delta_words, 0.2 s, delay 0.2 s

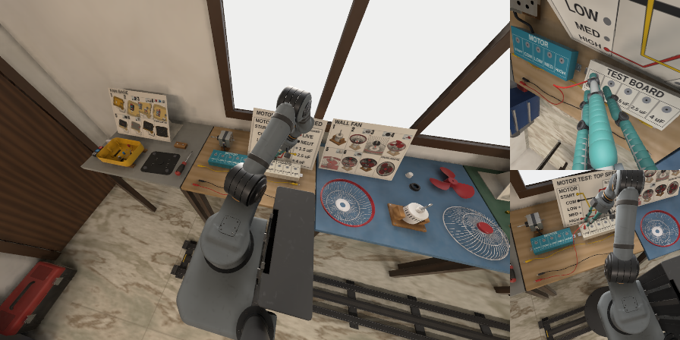R 81 752 633, -44 89 10, 62 23 75, 33. Base. Head -77 54. Camera 858, 0 81 58, 100 0 0

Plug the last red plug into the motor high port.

R right 5 up 9 near 2 tipaway 0 B500500500
